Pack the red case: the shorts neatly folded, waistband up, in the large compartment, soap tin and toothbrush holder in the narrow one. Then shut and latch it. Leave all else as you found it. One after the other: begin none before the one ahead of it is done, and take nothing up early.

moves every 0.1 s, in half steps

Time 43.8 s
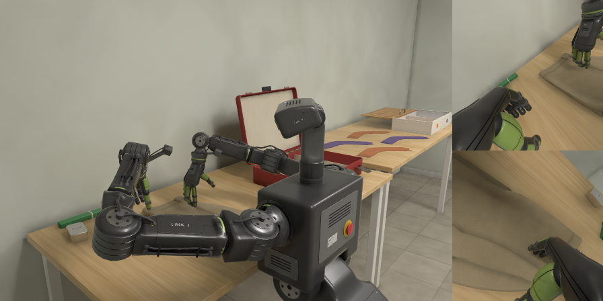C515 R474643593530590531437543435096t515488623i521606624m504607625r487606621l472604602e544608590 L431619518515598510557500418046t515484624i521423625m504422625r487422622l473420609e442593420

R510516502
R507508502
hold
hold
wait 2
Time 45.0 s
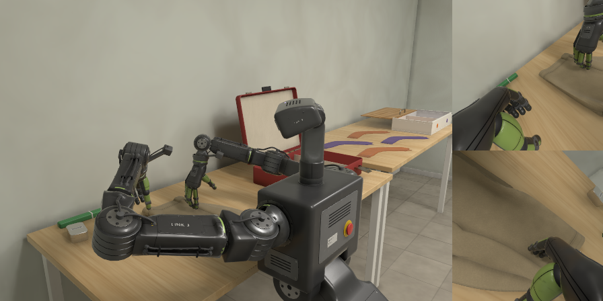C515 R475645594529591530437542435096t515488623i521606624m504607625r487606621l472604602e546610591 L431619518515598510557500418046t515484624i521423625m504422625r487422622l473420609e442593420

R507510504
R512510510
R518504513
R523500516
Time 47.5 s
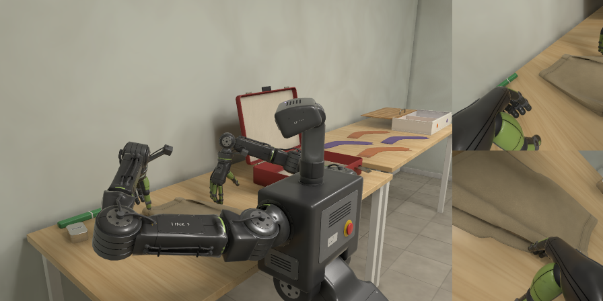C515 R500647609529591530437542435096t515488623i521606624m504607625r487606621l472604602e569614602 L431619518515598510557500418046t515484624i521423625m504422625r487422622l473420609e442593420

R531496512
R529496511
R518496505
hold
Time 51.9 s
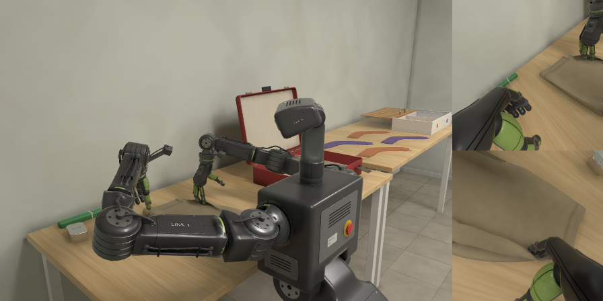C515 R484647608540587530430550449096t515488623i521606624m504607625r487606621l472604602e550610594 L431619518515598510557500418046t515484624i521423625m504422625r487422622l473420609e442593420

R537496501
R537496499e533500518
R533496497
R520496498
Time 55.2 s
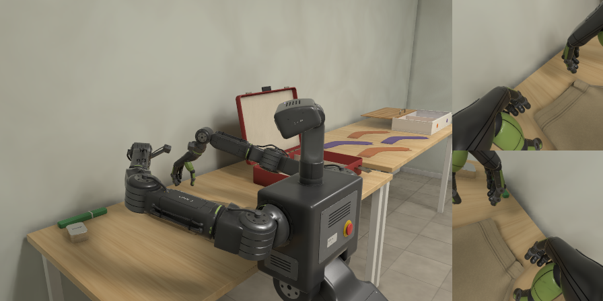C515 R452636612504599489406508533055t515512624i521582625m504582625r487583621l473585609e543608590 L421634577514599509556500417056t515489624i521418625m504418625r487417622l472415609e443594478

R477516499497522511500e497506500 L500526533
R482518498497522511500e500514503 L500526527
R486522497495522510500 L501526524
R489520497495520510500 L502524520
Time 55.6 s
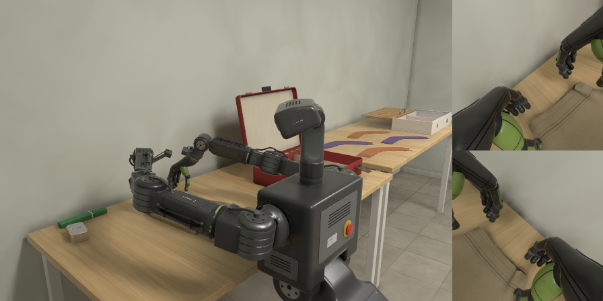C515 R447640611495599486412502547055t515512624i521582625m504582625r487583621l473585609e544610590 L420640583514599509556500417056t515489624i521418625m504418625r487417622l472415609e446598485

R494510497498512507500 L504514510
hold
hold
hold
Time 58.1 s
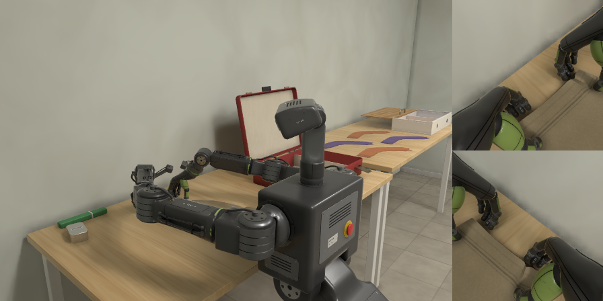C515 R446654611490598485415500553050t515513624i521578625m504579625r487579621l473580609e545619590 L420655585515598510556500417051t516487624i521422625m504421625r487421622l472420609e446606487

R506510495t500505500i500495500m500495500r500495500l500494500 L503502494t499495500i500505500m500505500r500505500l500505500
Ri500495500m500495500r500495500l500494500 L503502494i500505500m500505500r500505500l500505500
R504510496t501504500i500495500r500495500l500494500 L503502494t499496500i500505500m500505500r500505500l500505500e497492494
R507510496t501504500i500495500m500495500r500495500l500495500 L503504494t499495500i500505500m500505500r500505500l500505500
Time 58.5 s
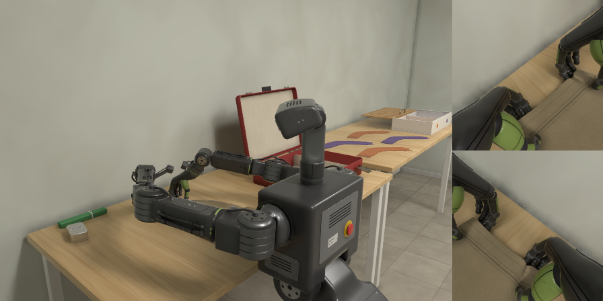C515 R446654611491598485415500553041t514517624i521573626m504573625r487573621l472573609e546619591 L421655584515598510556500417041t516483624i521427625m504427625r487427622l472426609e446605486

R507510496t501504500i500494500m500495500r500495500l500495500 L503504494t499495500i500505500m500505500r500505500l500505500
R506510495t501504501i500494500r500495500l500495500 L503504494t499495500i500505500m500505500r500505500l500505500
R506510495i500494500m500495500r500495500l500495500 L503504494t499495500i500505500m500505500r500505500l500505500
R506510495t501504501i500494500m500495500r500495500l500495500 L503504494t499495500i500505500m500505500r500505500l500505500
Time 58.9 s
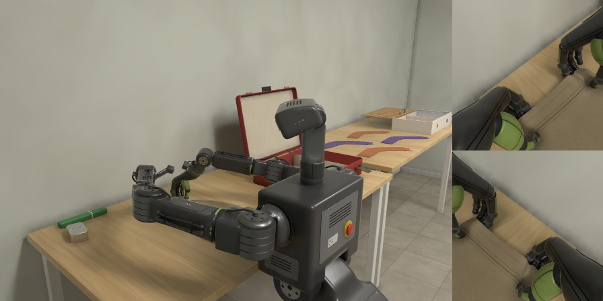C515 R447654610490598485415500553030t514522624i521566626m504568625r487567622l472566609e547619592 L422655583515598510556500417030t516479625i521434625m504434625r487433622l472433609e445605484

R506512495t501505500i500493500m500495500r500495500l500495500 L503504494t499495500i500505500m500505500r500505500l500505500
R506512495t501505500i500493499m500495500r500495500l500495500 Lt499494500i500505500m500505500r500506500l500505500
Rt501505500i500492499m500495500r500495500l500495500 L503504494t499494500i500506500m500505500r500506500l500505500
R504512496t501505500i500493499m500495500r500495500l500495500 L503506494t499493500i500506500m500505500r500506500l500505500
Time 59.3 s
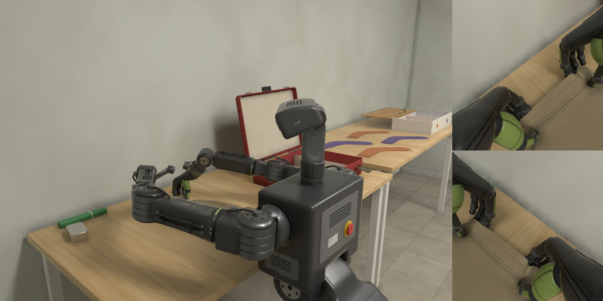C515 R448654609490598485415500553021t514525624i521560626m504563626r487561622l472560609e548620592 L422655583515598510556500417021t516475625i521439626m504439625r487438622l472438609e445604483

R507512496t501505500i500494500m500494500r500495500l500495500 L503506494t499493500i500506500m500505500r500506499l500505500
R507512496t501506500i500494500m500494500r500495500l500495500 L503506494t499492499i500507499m500506499r500507499l500505500
R506512495t501506500i500493499m500494499r500495500l501495500 L503506494t499491499i500507499m500506499r500506499l501505500
R506512495t501506500i500492499m500493499r500495500l501495500 L503506494t499496499i500506499m500506499r500505500l501505500
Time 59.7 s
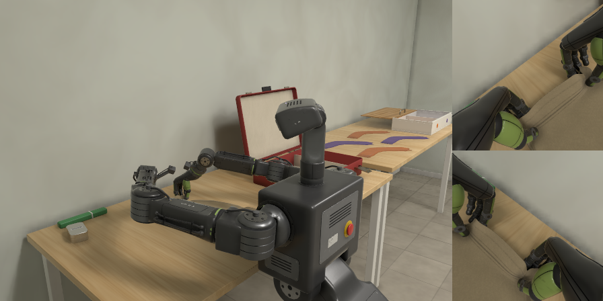C515 R449654609490598485415499553012t514529625i521555626m504558626r487554622l472553609e549620593 L423655582515598510556500417009t516470625i521447626m504444626r487447621l472445609e444604482

R507512496t501501500m500493499r500494500l500495500 L503506494i500505499m500506499r500505500l500505500
Ri499496499m500495499r500494500l500496500 Li500505499m500507499r500505500l500505500
Rt501517496i499489496m501494497r500495500 Li500505499m500507499r500505500
Rt503530489i498483493m501491495 Lt500490498i499503499m501503498
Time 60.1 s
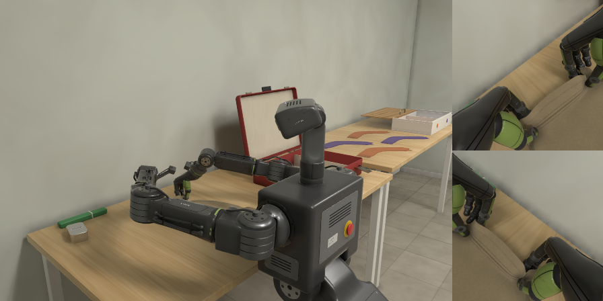C515 R449654608490598485415499553009t515530625i522553626m504556626r487548622l472549609e550620593 L423655582515598510556500417007t516471625i522451625m503448627r487452622l472451609e444604482

Rt504539483i498478490m501489494 Lt501476493i498510496m501507496
Rt504537483 L499508496t503464485i498516492m501510494
Lt504461482i498517491m501512494
Ri498476489m500488494
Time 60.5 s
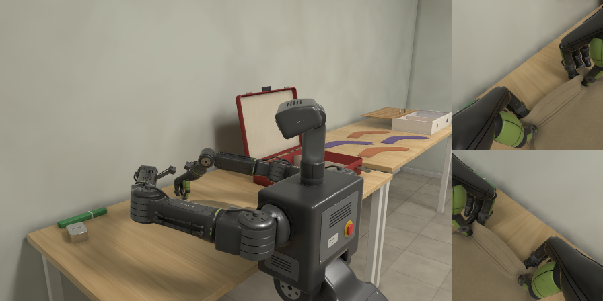C515 R449654608490598485415499553005t516535624i520554627m504556626r487547622l472549609e550620593 L423655582515598510556500417002t516466625i521451625m504448626r487453622l472451609e444604482

Rt504534484
hold
Rt503535484
R504512502m502487495 L499504496499500501500i497519491
R506502497m502487494 L502496496
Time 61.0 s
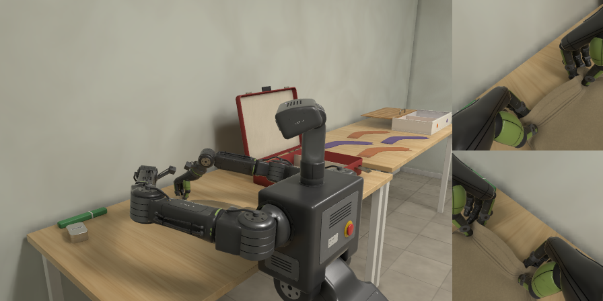C515 R449654608489598485415499553004t516535624i522554627m502555626r487547622l472549609e550620593 L423655581515598510555500417001t517465624i522451625m505448626r487453622l472451609e444604482

R507490496t503535483i497475488 L504486493m500512494
R507480496t503535483 L504476493t503464482i497520490m500512494
R509468497 L503466494m500510495
R509458497 L504458493
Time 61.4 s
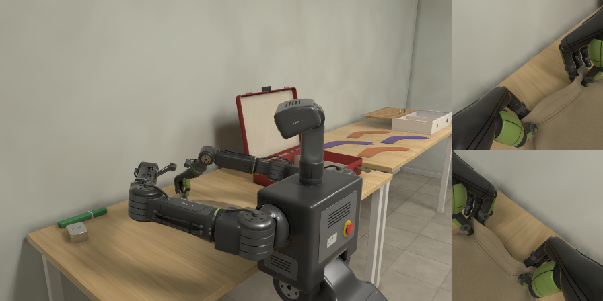C515 R450650607490598485415500553003t516536624i521554627m502554626r487547622l472549609e551618594 L424651581514598510556500417000t517465624i522451625m507452624r487453622l472451609e443602480

R507452496 L506452492m498508496
R507448493e501472501 L507448490
R510446490e503470503 L510448488
R515446489e507472504 L513446485t503464483
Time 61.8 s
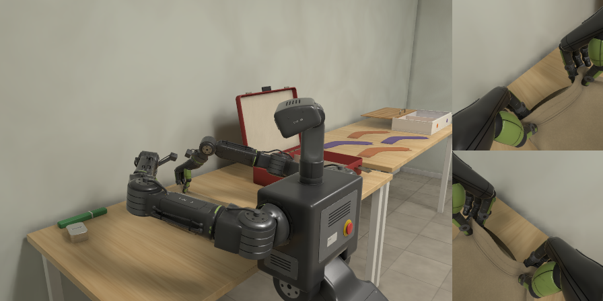C515 R451640606490598485415499553003t516536624i521554627m502554626r487547622l472549609e551613595 L426640579514598510556500417000t517465624i522451625m505453624r487453622l472451609e443596478

R516452488 L513452485m499508496
R512468492 L510468490t503464482
R506488497 Lt503464482i496522489m501509495
Lt503463482m502508496
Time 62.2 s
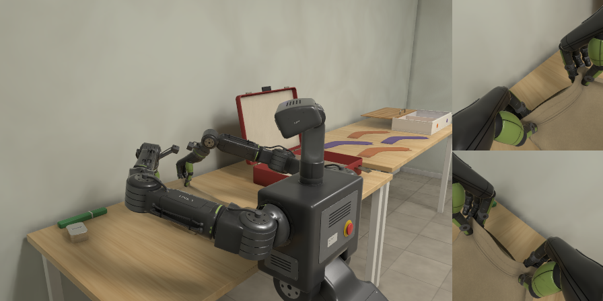C515 R454633604490598485415500553003t516536624i521554627m502554626r487547622l472549609e552610595 L428634577514598510556500417000t517464624i522450626m503454624r487454622l472451609e443593477

hold
Li496522489
hold
hold
hold
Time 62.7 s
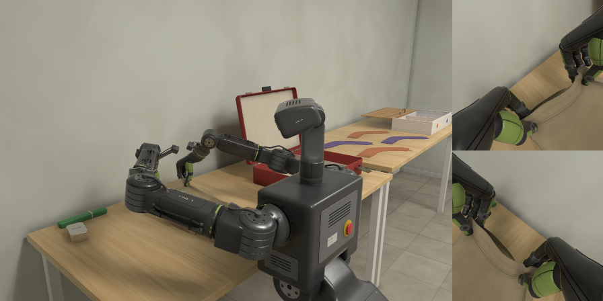C515 R454633604490598485415500553003t516536624i521554627m502554626r487547622l472549609e552610595 L428634578514598510556500417000t518464625i522449626m507454625r487454622l472451609e443593477

R509484495 L507484493
R517468489 L516468488
R525454483 L523456481
R529450478 L529450476e501470483
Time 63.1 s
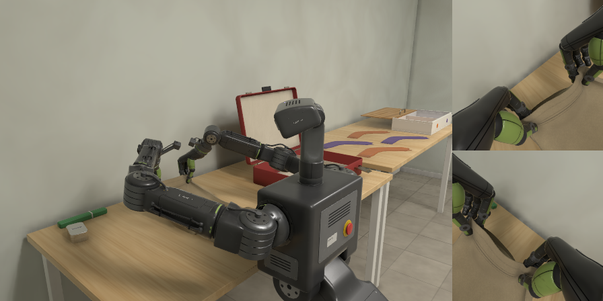C515 R456628602490598485415500553003t516536624i521554627m502554626r487547622l472549609e554608597 L430629575514598510556500417000t518464625i522449626m507454625r487454622l472451609e443591474

R535450476 L534450472e501468477
R539452472 L537452469e501470477
R541454470 L539456469
R541458470 L538460467
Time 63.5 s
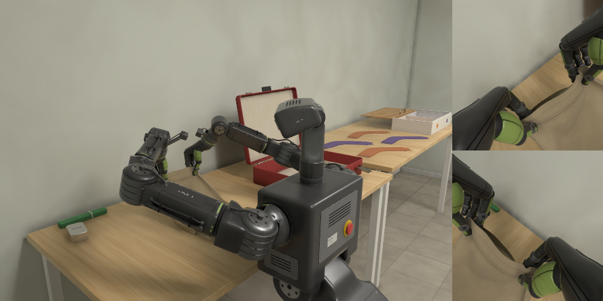C515 R464618596490598485415499553003t516536624i521554627m502554626r487547622l472549609e559604599 L438619569514598510556501417000t518463625i522449626m507454625r487454622l472451609e443584468

R541466468 L538466467
R538472470 L537474469
R525482483 L522484480499500501500
L507494490
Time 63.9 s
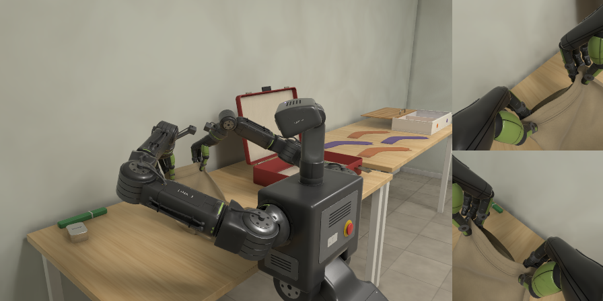C515 R471612590490598486415499553003t516536624i521554627m502554626r487547622l472549609e563602600 L445613564514598510556501417000t518463625i522449626m507454625r487454622l472451609e443581464

L500498497
hold
hold
hold
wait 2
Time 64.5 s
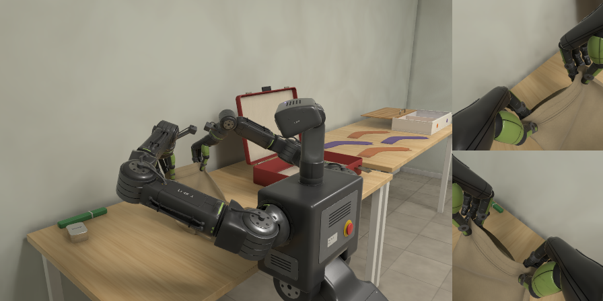C515 R471612590490598485415499553003t516536624i521554627m502554626r487547622l472549609e563602600 L445613564514599510556500417000t518463625i522449626m507453625r487454622l472451609e443580464

hold
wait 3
B493500500
B480500500
L504494493500500500500 B465500500
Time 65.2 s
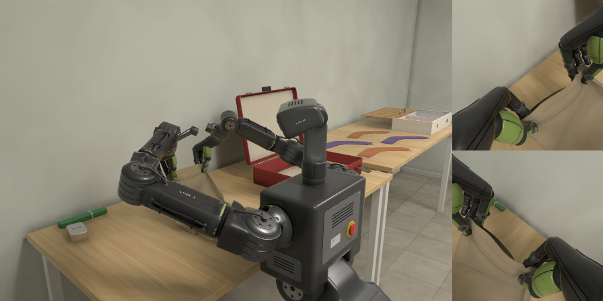C515 R473613589491598485415500553003t516536624i521554627m502554626r487547622l472549609e566602597 L447614562515598509556500417000t518463625i522449626m507453625r487454622l472451609e446580461

B453501500
B445501500
L500498497 B443501500
B445501500
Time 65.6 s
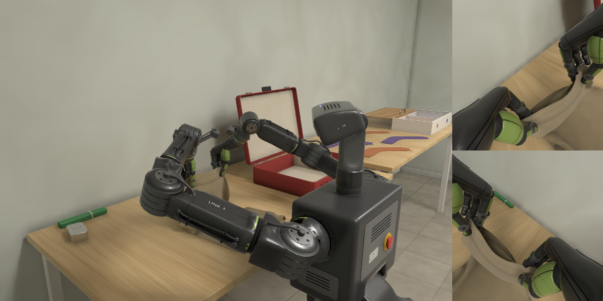C515 R493612569490598485415499553003t516536624i521554627m502554626r487547622l472549609e582601581 L467612542514598510555500417000t518463625i522449626m507453625r487454622l472451609e462580445

B451500500
B462500500
B475500500
hold
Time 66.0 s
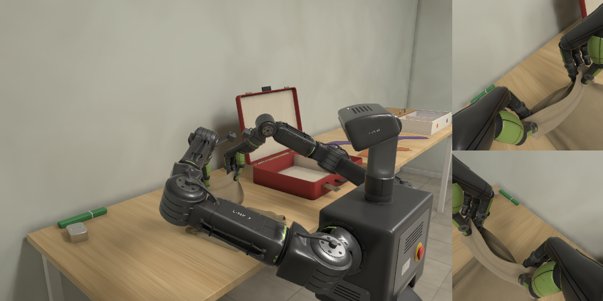C515 R504612559490598486415499553003t516536624i521554627m502554626r487547622l472549609e594602569 L478612532514598510556501417000t518463625i522449626m507453625r487454622l472451609e474581433

hold
hold
hold
hold
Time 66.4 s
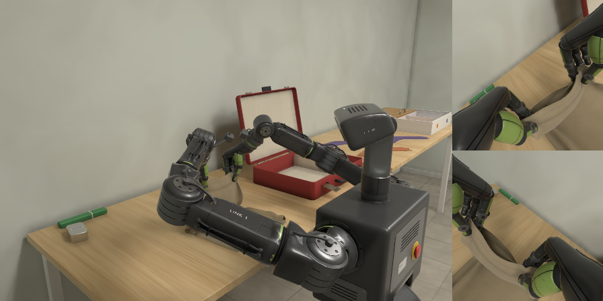C515 R502613560490598485415500553003t516536624i521554627m502554626r487547622l472549609e594602569 L477613533515598509556500417000t518463625i522449626m507453625r487454622l472451609e474581433

hold
hold
hold
hold
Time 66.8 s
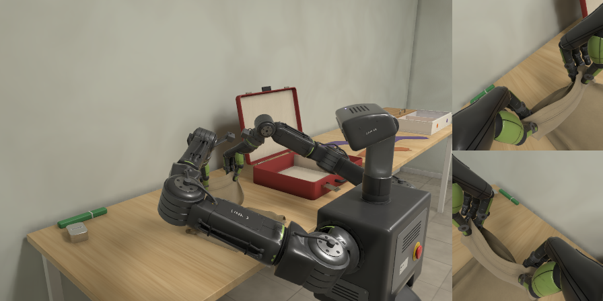C515 R503612560490598485415499553003t516536624i521554627m502554626r487547622l472549609e594602569 L477613533514598510556500417000t518463625i522449626m507453625r487454622l472451609e474581433

hold
L503498497
hold
R501498499
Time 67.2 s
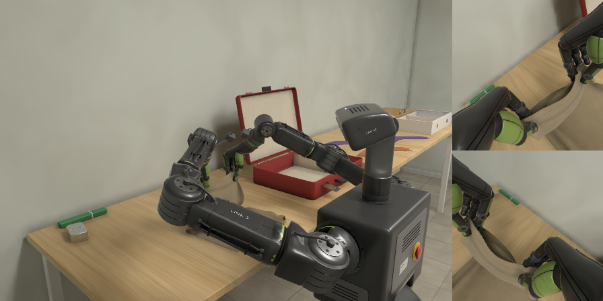C515 R503612560490598485415499553003t516536624i521554627m502554626r487547622l472549609e595602569 L477613533514598510556500417000t518463625i522449626m507454625r487454622l472451609e474581433

hold
R501498499
R503498497
R512508489503500503500 L507508490503500503500
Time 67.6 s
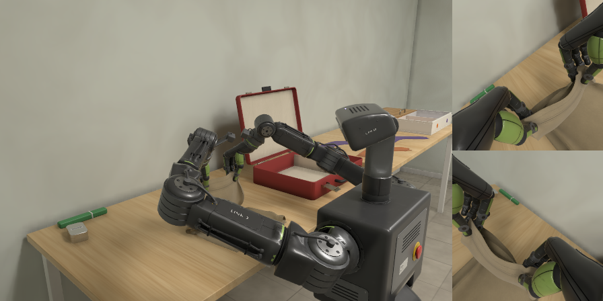C515 R503612559490598486415499553003t516536624i521554627m502554626r487547622l472549609e595602569 L477613533514599510556500417000t518463625i522449626m507454625r487454622l472451609e474581433

R522520480505500506500 L519520479507500507500
R532528473508500509500 L531530471508500509500
R538534470510500507500 L537536469510500510500
R542542469511500509500 L538542467510500510500
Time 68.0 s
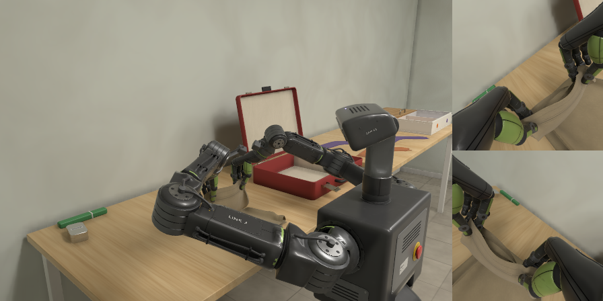C515 R510619554484598492416490553003t516536624i521554627m502554626r487547622l472549609e601606572 L484620527507598517555510417000t518463625i522449626m507453625r487454622l472451609e472583426

R542548469510500510500 L538548467510500510500
R541554470510500510500 L537556469511500512500
R538560473511500512500m503487494 L535560473511500512500e492522486
R535562476511500512500i497474488 L532562476511500512500e492526491
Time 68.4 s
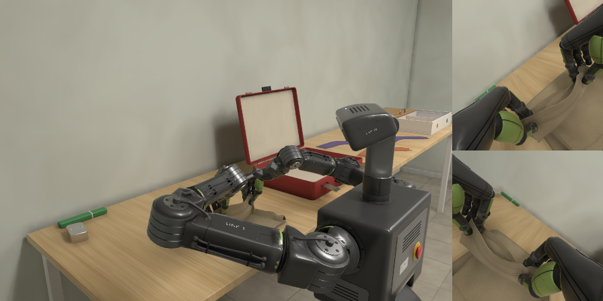C515 R517632548475597501417478552003t516536624i521554627m503555627r487547622l472549609e611614574 L492632522499597525554522418000t518463625i522449626m507453625r487454622l472451609e470587421

R532560481510500510500 L528562480510500510500e490534498
R525554485508500509500 L522556485508500509500e490534501
R517546489508500506500 L515544489508500506500e494530503
R510528493 L507528493504500504500
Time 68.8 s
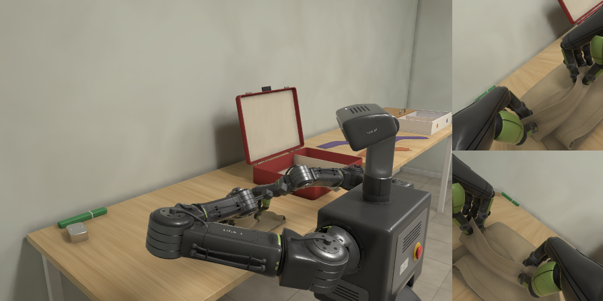C515 R522642546469595507419470550003t517536624i522554627m504555627r487547622l472549609e618622573 L496643519493595531552530420000t518463625i522449626m507453625r487454622l472451609e469594421

hold
R503500500500500500500 L501502499
hold
hold
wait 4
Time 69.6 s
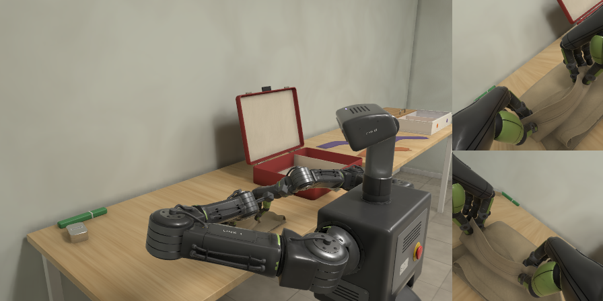C515 R522643546469595507419470550003t517536624i522554627m504555627r487547622l472549609e618623573 L496644519493595531552530420000t518463625i522449626m507453625r487454622l472451609e469595422

R503508500503500503500 L500508500503498503500
R503516503504500504500 L500516500505498506500
R501518501503500503500 L500518500
R500514500 L500514500
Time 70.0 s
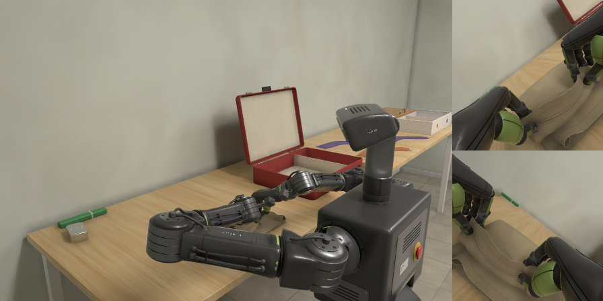C515 R522646546466594509420467550003t517536624i522554627m504555627r487547622l472549609e620625573 L496646519490594533552534421000t518463625i522449626m507453625r487454622l472451609e468597423

R500508500 L500508500
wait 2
R503500500
hold
Rt502534484i496475488 Lt502465482i496522489r500499500
Rt500522491i497486494m500495496r499508501l498507501 Lt500477490i498508497m497500498r499491501l498493501
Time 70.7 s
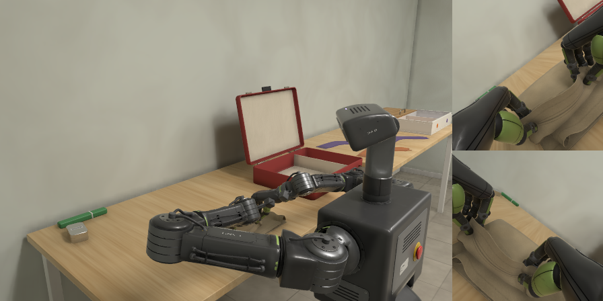C515 R522647546466594509420467550003t517536624i522554627m504555627r487547622l472549609e620625573 L496647520490594533552534421000t518463625i522449626m507453625r487453622l472451609e468598423

Rt498497499i499507499m500510498r499519501l498522502 Lt498503499i500490500m497484501r499477502l497482502
Rt498478501i499518499m500522499r500526500l500529500 Lt497521500i500476500m499473501r500470501l500470500
Rt498475501i500521499m500519499r501524500 Lt497527500i499476499m499472499r501479500
Rt499477500i500521498m500516499r501514499 Lt498523500i499482499m499481499r502492498
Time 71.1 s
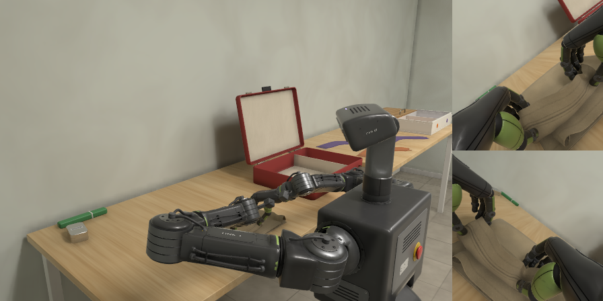C515 R522647546466594509420467550036t515521625i521570626m504574626r487572623l471576610e620625573 L496648520490594533552533421035t515478625i522429626m505428626r487425623l471424610e468598423

Rt499492499i500510499m500506499r501508499l501506499 Lt500509500i499492499m499492499r501495499l501494499
Rt500499500i500503500 Lt500501500r500496499
Rt500503500
Ri500499500
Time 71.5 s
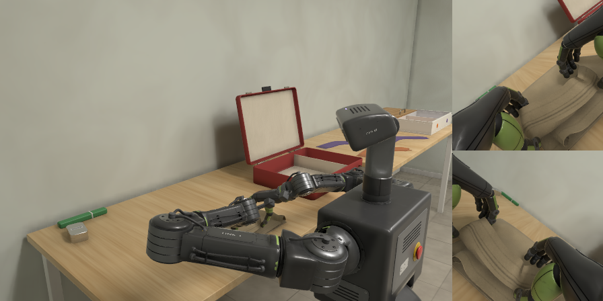C515 R522647546467594509420467550051t515514624i521580626m504580625r488580622l472582609e620626573 L496648520490594533552533421051t515486624i521421625m504420625r487420622l472418609e468598423

hold
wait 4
R507498493 L506498495499500499500
R513498488497500497500 L512498486497500497500
R518498484495500494500 L516498482495500494500
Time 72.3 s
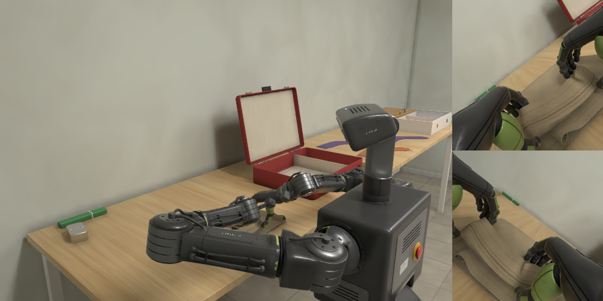C515 R523647545467594508419468550050t515514624i521579625m504580625r488580622l472582609e620625573 L497648518491594532552532421050t515486624i521421625m504420625r487420622l472418609e468598423

R519496479492500491500e501486504 L519498479492500491500
R522496477490500490500 L522498477490500490500
R525496477490500490500 L525498474490500490500
R526496475490500490500 L525496474490500490500
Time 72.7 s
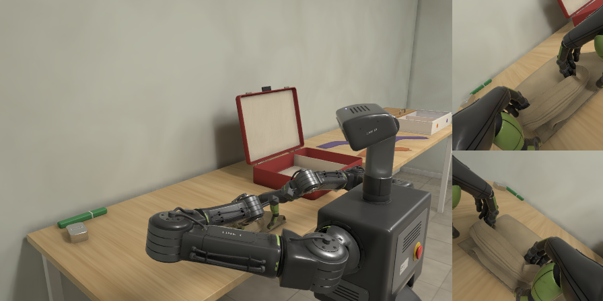C515 R528647540474597501418477552050t515514624i521579625m504580625r488580622l472582609e620623573 L502648513498597526554523419051t515486624i521421625m504420625r487420622l472418609e468596422

R525496474490500490500 L526494475489500491500e502480496
R522492477490500490500 L523492478490500493500e502478496
R522486480490498490500 L521488478490500490500
R518476484490498490500 L516476482490500490500
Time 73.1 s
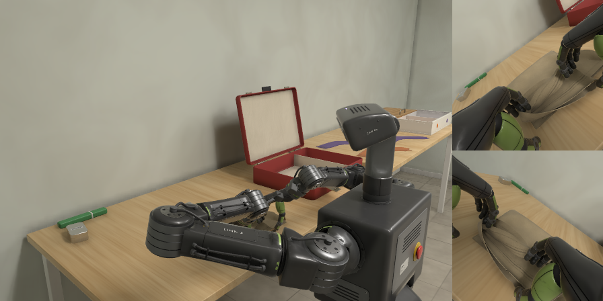C515 R533645535482598494416487553050t515514624i521579625m504580625r488580622l472582609e620621574 L507646508505598519555513418051t515486624i521421625m504420625r487420622l472418609e469592421

R512464489492500491500 L513466488490500490500
R503450494492500491500 L504452496490500493500
R496442501493500493500 L497442503492500494500
R488440511495500494500 L490438510495502494500m500501501
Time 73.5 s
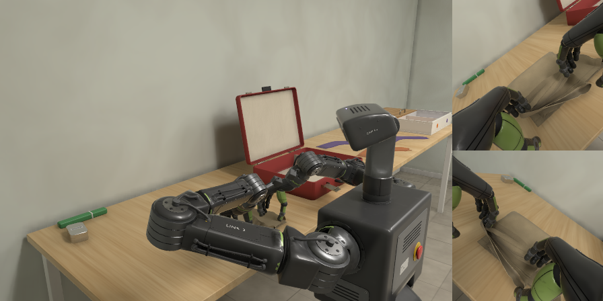C515 R534636534488598488415496553050t515514624i521579625m504580625r488580622l472582609e616615574 L508637507512599512556504417051t515486624i521421625m504420625r487420622l472418609e470587419

R485446516495500494500 L485444514495502494500
R488466511 L490466510e506482500
R497486503499500499500 L497488503
hold
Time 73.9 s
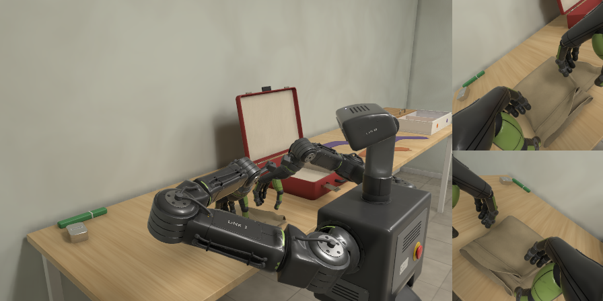C515 R532628536491598485415500553050t515514624i521579625m504580625r488580622l472582609e614611574 L506629509514599510555500417050t515486624i521421625m504421626r487420622l472418609e471583419

hold
hold
hold
R500500500
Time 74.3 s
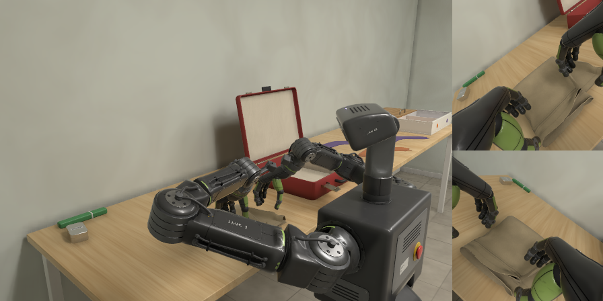C515 R532628536491598485415500553050t515514624i521579625m504580625r488580622l472582609e614611574 L506629509514599510555500417050t515486624i521421625m504421626r487420622l472418609e471583419

R499500499 L499500499
hold
hold
hold
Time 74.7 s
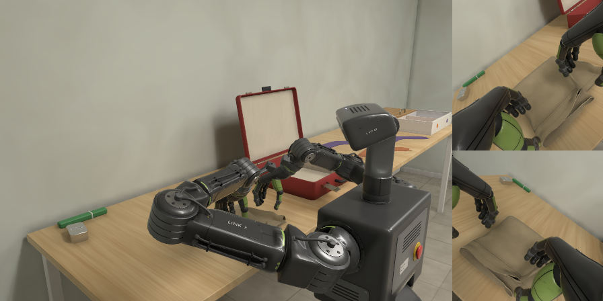C515 R532628536491598485415500553050t515514624i521579625m504580625r488580622l472582609e613611574 L506630509514599510555500417050t515486624i521421625m504421626r487420622l472418609e471583419

R494498517501502499500t500496500i500504500m500504500r500504500l500503500 L490496512500498500500t500504500i500496500m500495499r500496500l500496500
R485498536 L478496526497498500500
R480498546501502499500r500503500l500503500 L472498534497498500500
R477500549501502499500e503494500 L469498537499498501500m500499500
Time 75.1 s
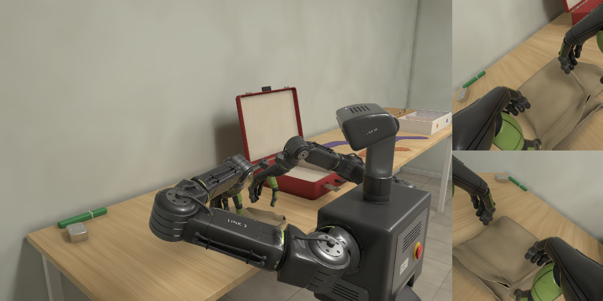C515 R529628543492599486416501554057t515511624i521583625m504583625r488584622l472585609e614611574 L502629514514599508556499417058t515489624i521417625m504417625r487417622l472414609e471584422

R476500550501502499500e500496500 L466498540499498501500
R475500553503502497500 L465498541499498501500
R474504554 L462502541499498501500
R472504556501502499500 L460504542499498501500
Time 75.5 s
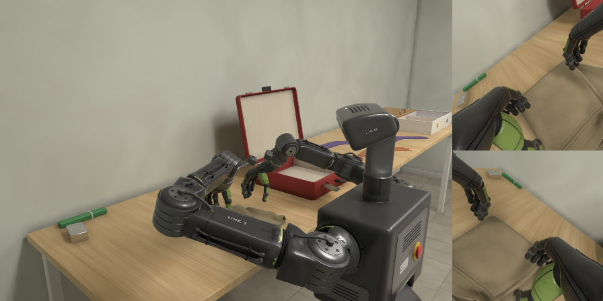C515 R522629556494599487417502555058t515511624i521583625m504584625r488584622l472585609e613611574 L492630524513599506558498418058t515490624i521417625m504416625r487416622l472414609e472585428

R472506558 L460506545497498503500e506502533
R471508557501502499500 L462506544e509500536
R472512556503504497500 L463508543499498501500
R471512554 L463512543499496501500
